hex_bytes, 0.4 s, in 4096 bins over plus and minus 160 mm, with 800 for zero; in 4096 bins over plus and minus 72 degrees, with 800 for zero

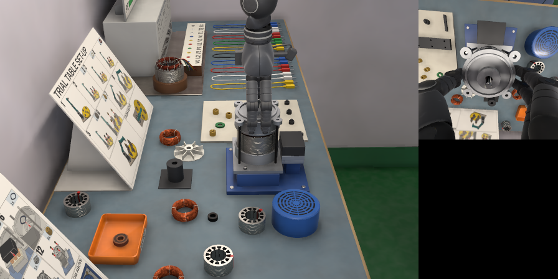R 95 556 1008, 1 100 1, -1 1 -100, 96, tips 0 -60 176, 15 59 178, -15 58 178. Base. Camera 727, -2 53 85, 100 3 0

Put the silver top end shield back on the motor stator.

80B803849800800800775800800800800800800800800800800800800
